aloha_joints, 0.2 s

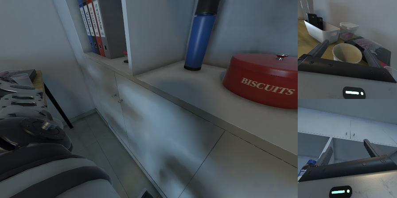R joints 80 114 -4 112 -2 -22 -94, 82 -424 675, 23 -2 97, -50 -86 10, 97. L joints 30 78 119 25 -103 -11 -135, -79 990 116, -39 91 -9, 92 40 0, 110. Torso joints 169. Base. Head 38 35. Camera 109 54 309, 65 50 -57, 62 -79 0
[0.521, 1.366, 2.069, 0.435, -1.795, -0.198, -2.350, 1.00, 1.402, 1.993, -0.076, 1.956, -0.037, -0.377, -1.646, 0.88, 0.169, 0.000, 0.000, 0.000, 0.663, 0.611]

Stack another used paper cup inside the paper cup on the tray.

[0.425, 1.356, 2.141, 0.415, -1.829, -0.185, -2.282, 1.00, 1.402, 1.994, -0.076, 1.957, -0.037, -0.378, -1.646, 0.88, 0.169, 0.000, 0.000, 0.000, 0.663, 0.611]
